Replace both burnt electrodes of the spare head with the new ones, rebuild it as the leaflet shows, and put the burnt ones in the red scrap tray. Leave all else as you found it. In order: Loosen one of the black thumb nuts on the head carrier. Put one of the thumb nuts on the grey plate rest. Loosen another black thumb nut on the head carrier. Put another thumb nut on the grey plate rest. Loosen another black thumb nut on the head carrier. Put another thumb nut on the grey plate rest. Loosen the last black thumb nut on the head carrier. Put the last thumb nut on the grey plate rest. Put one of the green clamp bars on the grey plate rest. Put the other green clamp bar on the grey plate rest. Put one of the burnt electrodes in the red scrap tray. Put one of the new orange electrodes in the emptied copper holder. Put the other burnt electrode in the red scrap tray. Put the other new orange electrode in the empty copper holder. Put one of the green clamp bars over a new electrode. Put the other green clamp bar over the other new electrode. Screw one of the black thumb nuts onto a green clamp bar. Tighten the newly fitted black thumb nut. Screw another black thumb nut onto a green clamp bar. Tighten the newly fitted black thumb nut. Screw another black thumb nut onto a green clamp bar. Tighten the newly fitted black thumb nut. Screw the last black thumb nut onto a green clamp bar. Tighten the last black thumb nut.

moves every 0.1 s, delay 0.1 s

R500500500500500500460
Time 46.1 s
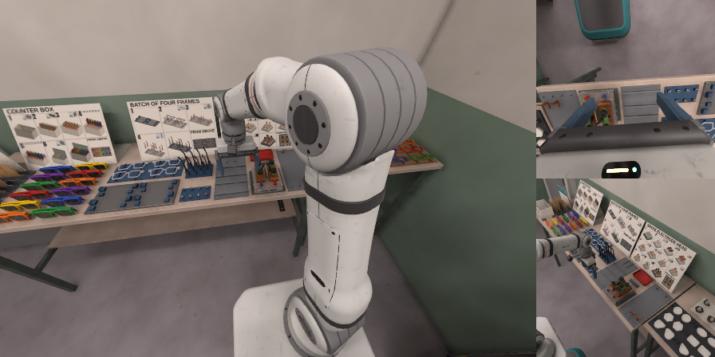C545 R478609368500600500401500484110e520520291

R502500504500500500460
R506500510500500500460
R514500522500500500460
R521500534500500500460
R527500543500500500460
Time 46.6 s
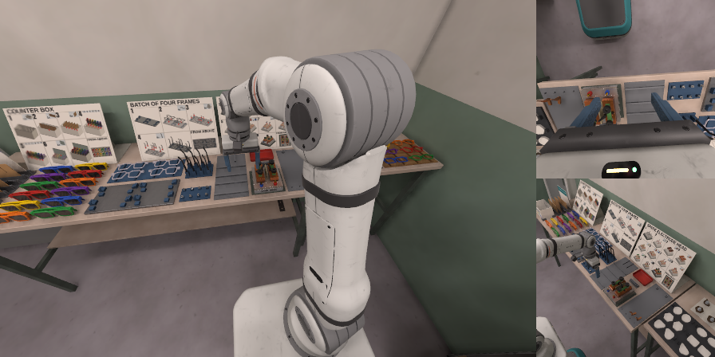C545 R482609375500600500401500484086e520520294

R529500547500500500460
R529501547500501500462
R528501545
R523502536
R515503524
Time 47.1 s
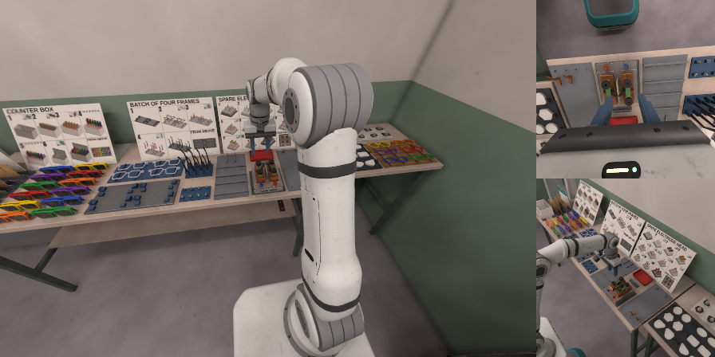C545 R497610399499600500401499485041e521526310

R507502512
hold
R501500500
hold
hold
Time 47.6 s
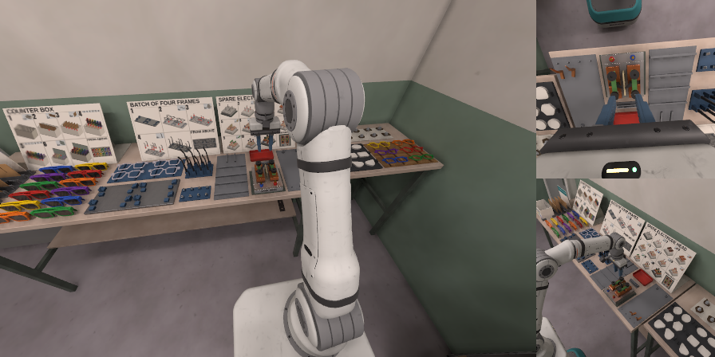C545 R500611403500600500401500485035e521529316

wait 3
R500499498 B502500500
R501499495 B505500500
R501500492 B508500500
R502500489 B510500500
R502500487 B512500500
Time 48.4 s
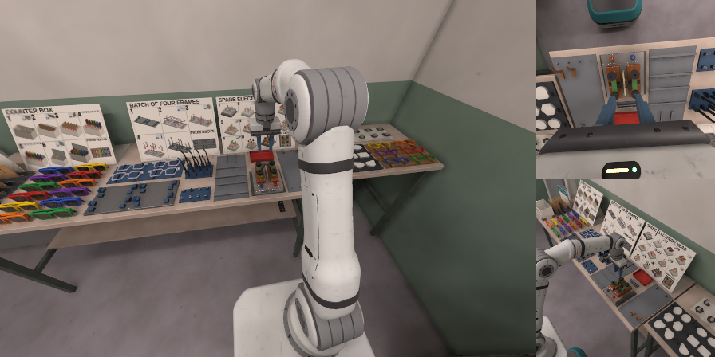C545 R500610401500600500401500485035e522528314

R502500487 B514500500
R502500487 B514500500
R502500487 B514500500
R502499487 B513500500
R502500490 B511500500
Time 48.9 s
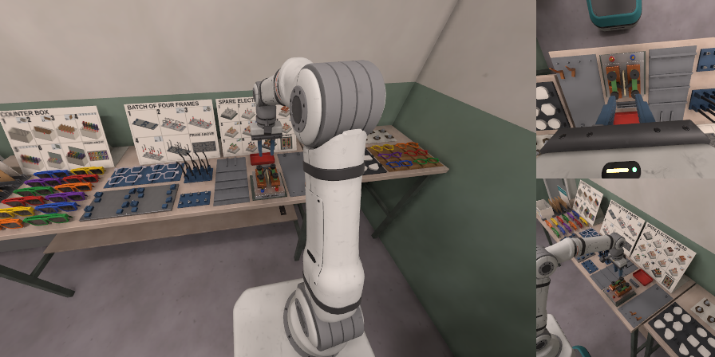C545 R501610395500600500401500485035e523525308

R501499493 B508500500
R501500495 B505500500
hold
hold
R500499500
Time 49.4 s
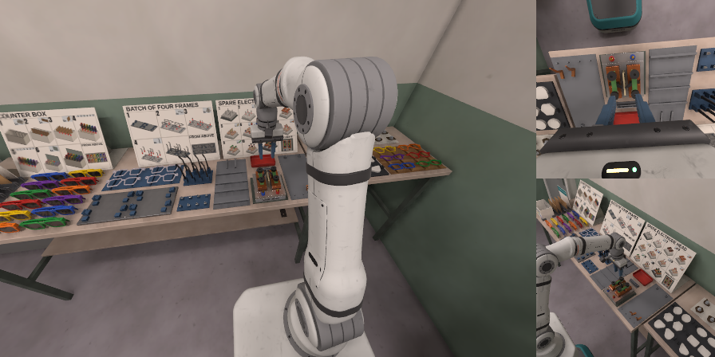C545 R502611391500600500401500485035e524523305

hold
hold
hold
R503500498500510500500
R507501497500522500500
R511503495500536500500
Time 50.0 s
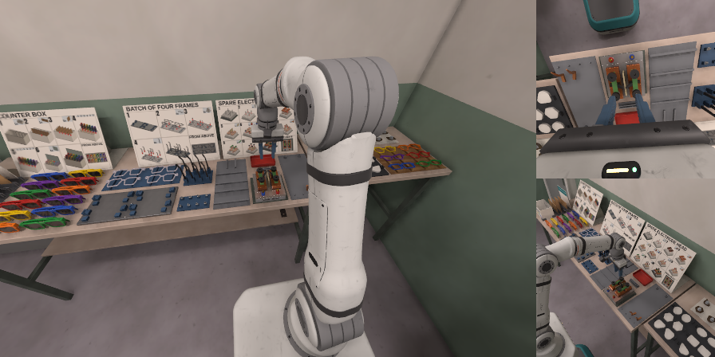C545 R502611391500600500401500490035e524523304

R512505494500546500500
R511508494500551500500
R510510495500553500500
R508511496500553500500
R507512496500553500500
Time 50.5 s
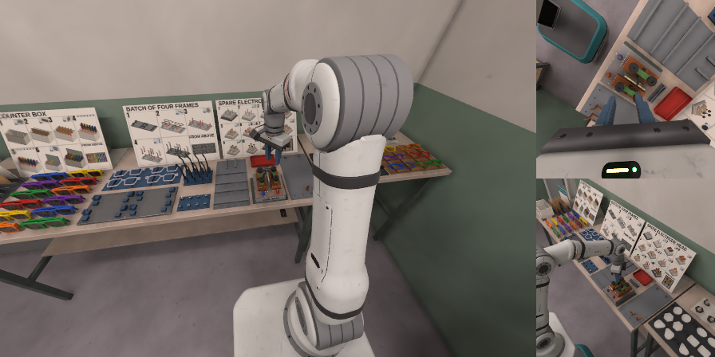C545 R508615387500600500432500573035e526522302

R506514497500553500500
R505515498499553500500
R503516498499553500500
R503517498500553499500
R502518499500553499500
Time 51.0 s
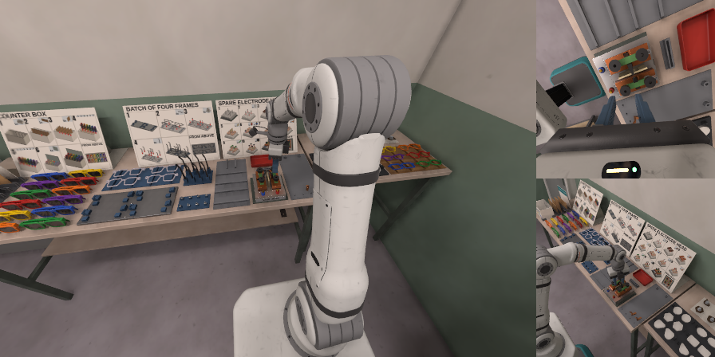C545 R511623385500600499523501597035e526523304

R501518500500552500500
R501518500500548500500
R501516500500542500500
R500516500500526500500
R500515500500509500479
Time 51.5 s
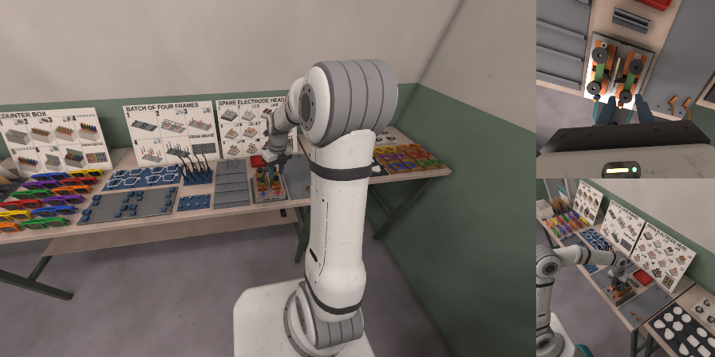C545 R511632385500600499589501546035e526524308

R500509500
hold
hold
hold
hold
R500500500501477500500
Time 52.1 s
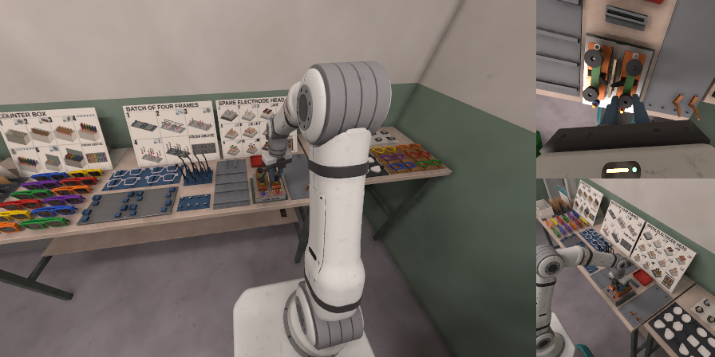C545 R511635385500600499590501544024e525525310

R500500499501454500500
R500500499500445500500
R501500499500445500500
R501500500500445500500
R501500500500444500500
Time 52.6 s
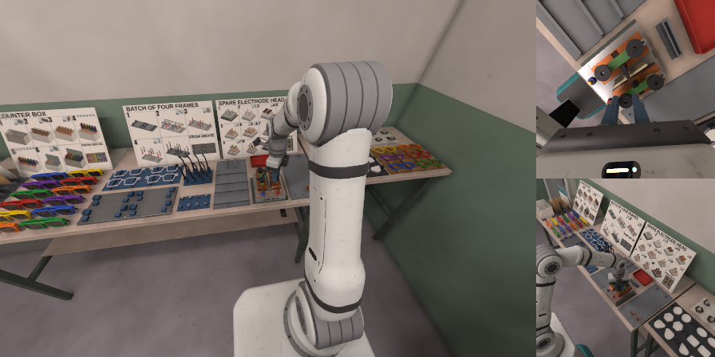C545 R511635385500600500528500596023e525525309

R501500500500444500500
R501500500500444500500
R501500500500445500500
R501500501500445500500
R501500501500444500500
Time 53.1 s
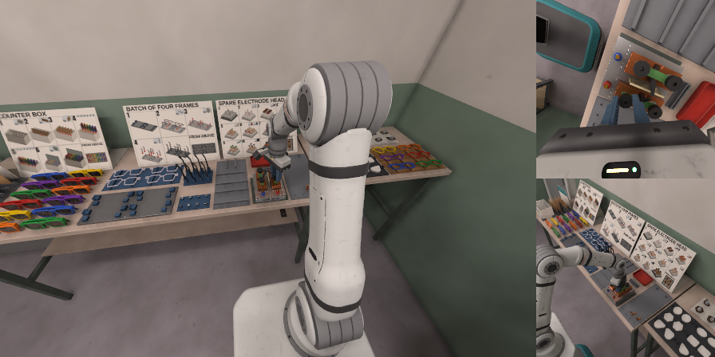C545 R512635386500600500440500580023e525525309

R501500501500444500500
R500500501500444500500
R500500501501445500500
R500500501501445501500
R500500501500444501500
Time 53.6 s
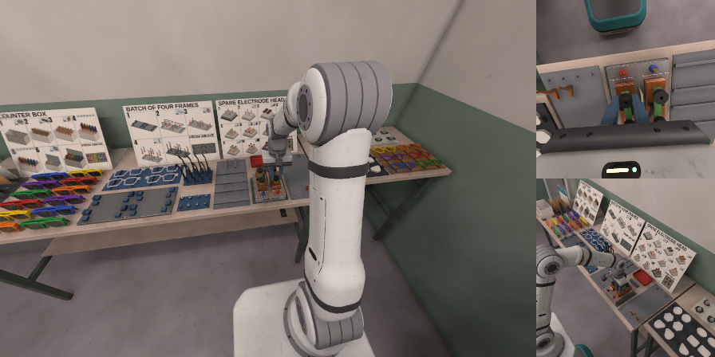C545 R511635386500600500402500480023e525525309

R499500501500444500500
R499500501500445500500
R499500501500445501500
R499500501500444501500
R498500501500444501500
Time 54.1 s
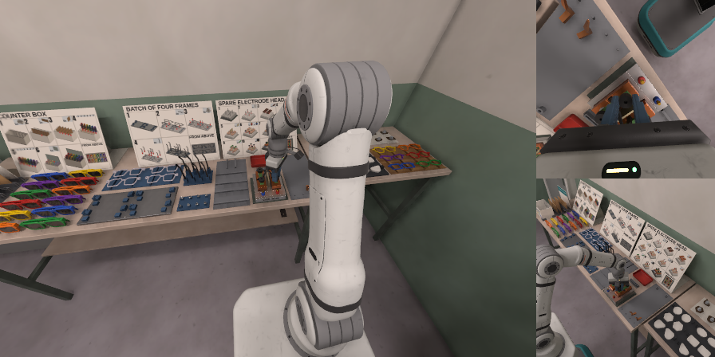C545 R511635386500600500466500406023e525525309

R498500500500444501500
R498500500500444501500
R498500500500445501500
R498500500500445501500
R499500499500444501500
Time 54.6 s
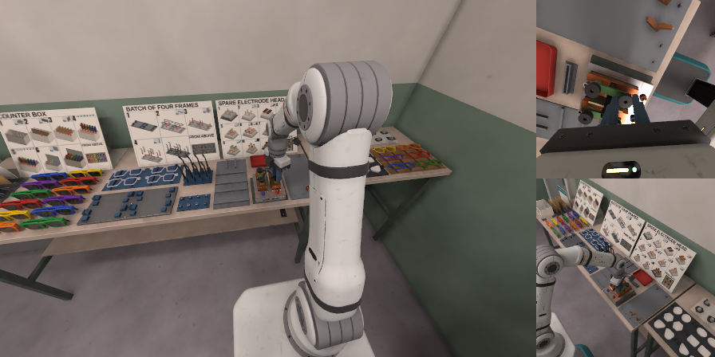C545 R511635386500600500563500423023e525525309

R499500499499444501500
R499499499499448501515
R499499499500467500507
R499499499500488500500
hold
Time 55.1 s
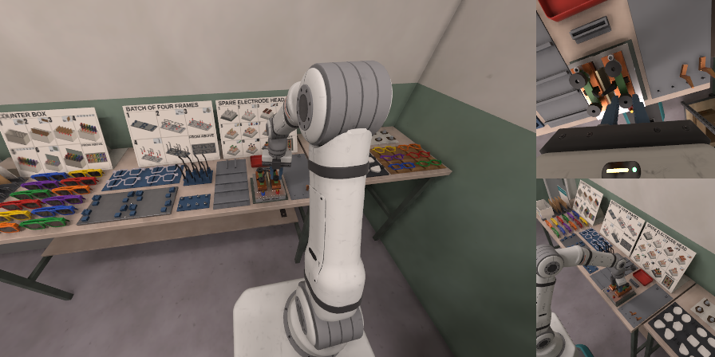C545 R511635385500600499600500491023e525525309

hold
hold
hold
hold
R500500500500523500500
R500501500500546500500
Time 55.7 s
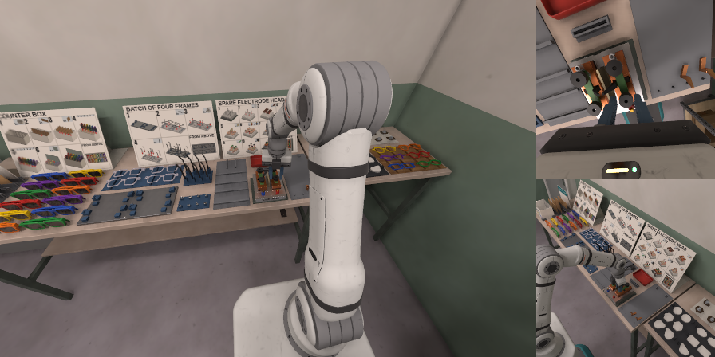C545 R510635385500600499600500493030e525525309

R500500500500555500500
R501500499500555500500
R500500499500556500500
R500500500500556500500
R500500500500555500500
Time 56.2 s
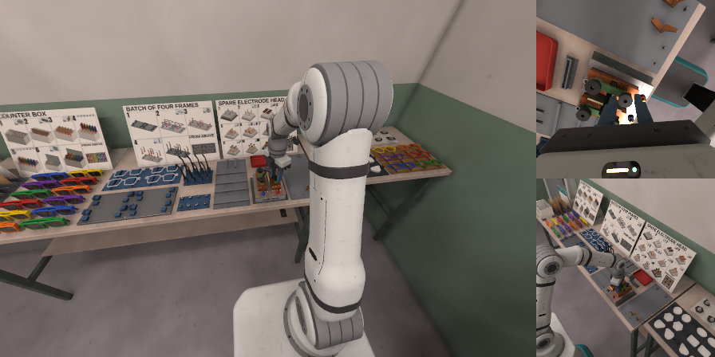C545 R510635386499600500553500415030e525525309

R500500500500555500500
R500500500499556500500
R500500500499556500500
R500500500500555499500
R500500500500555499500
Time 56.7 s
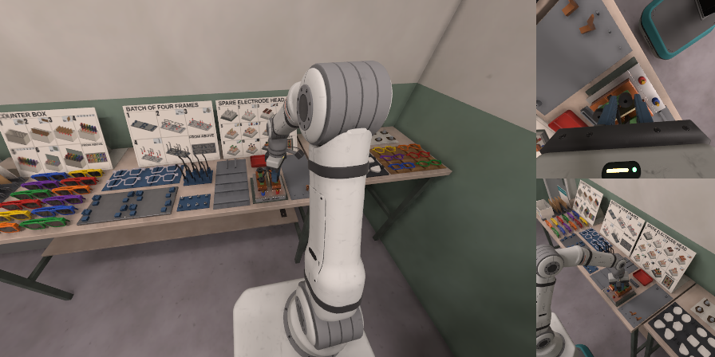C545 R511635386499600500454499411030e525525309

R500500500500556500500
R501500500500556500500
R500499499500555500500
R500500499500555500500
R500500500500556500500
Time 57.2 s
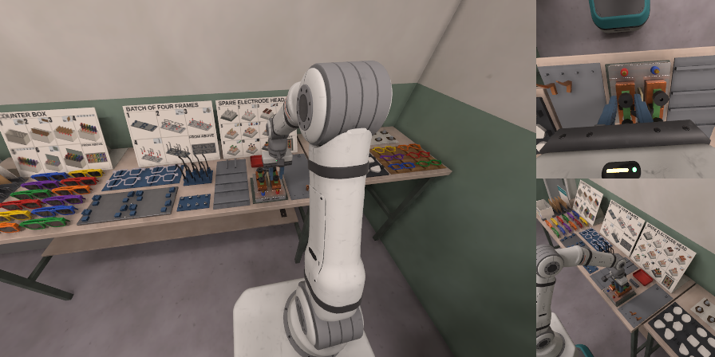C545 R511635386500600500400500493030e525525309

R500500500500556500500
R500500500500555500500
R500500500500555500500
R500500500500556500500
R500500500500556500500
